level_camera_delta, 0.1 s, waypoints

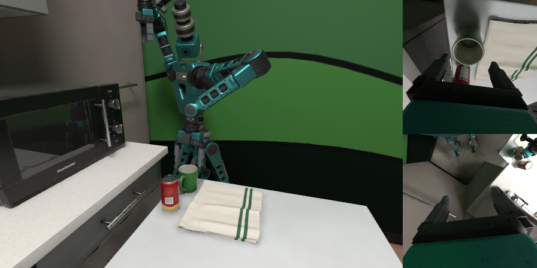R -262 -103 1164, 0 100 0, 45 0 -89, 94. L -52 387 819, -8 98 -19, 92 0 -39, 94. Camera 1259, 0 31 95, 100 0 0

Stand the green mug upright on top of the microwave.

R500500500 L497540505500500500500
